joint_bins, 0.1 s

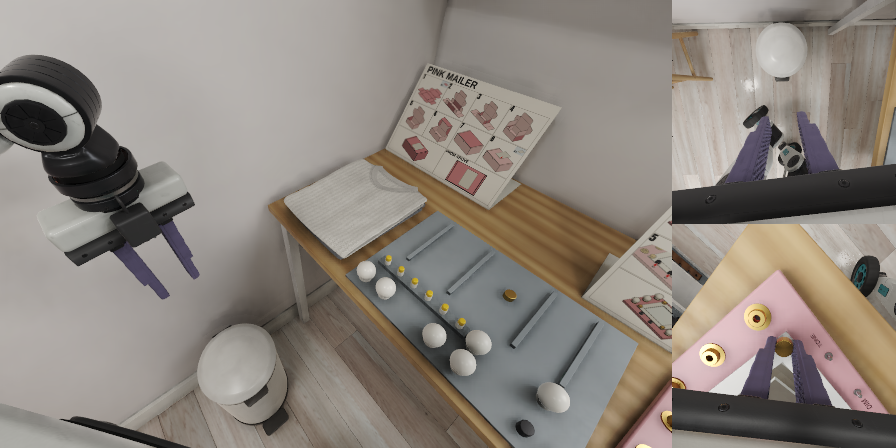R joints 3 121 -78 108 -44 19 142, 125 -602 45, 1 0 -100, 6 100 0, 22. L joints 102 77 -93 133 97 -94 -64, 319 303 224, 0 0 -100, 86 -51 0, 36. Torso joints 377. Base. Camera 148 19 586, 67 16 -73, 23 -97 0

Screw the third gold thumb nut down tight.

128 128 128 128 129 128 129 74 128 128 128 128 128 128 128 71 128 128 128 128
